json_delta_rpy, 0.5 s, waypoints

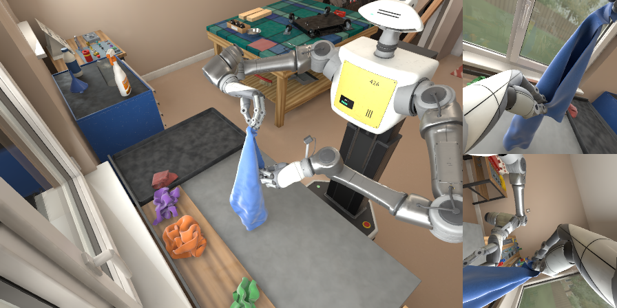R 618 -50 524, 39 67 -64, -54 72 43, 0, tips 17 40 135, 25 51 135, 8 54 137, -11 52 132. L 604 -24 314, 15 -84 -53, -98 -17 0, 0, tips 17 -44 135, 26 -56 136, 7 -54 135, -11 -51 132. Base. Camera 1027 448 1061, -37 -59 -72, -81 59 -7

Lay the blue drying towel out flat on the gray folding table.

{"right": {"position": {"x": 0.6, "y": -1.0, "z": -1.5}, "thumb": {"thumb_x": 3.1, "thumb_y": 26.2, "thumb_z": -10.2}, "index": {"index_x": -3.8, "index_y": -11.6, "index_z": -5.2}, "middle": {"middle_x": -2.0, "middle_y": -9.3, "middle_z": -4.9}, "ring": {"ring_x": 0.0, "ring_y": 0.7, "ring_z": 0.0}}, "left": {"position": {"x": -1.1, "y": 8.6, "z": 1.6}, "thumb": {"thumb_x": 2.8, "thumb_y": -24.2, "thumb_z": -9.8}, "index": {"index_x": -4.8, "index_y": 15.9, "index_z": -6.0}, "middle": {"middle_x": -0.5, "middle_y": 5.5, "middle_z": -2.7}, "ring": {"ring_x": 0.0, "ring_y": -0.7, "ring_z": 0.0}}, "base": {"forward": -0.2, "left": 0.0, "turn_left": 0.0}}
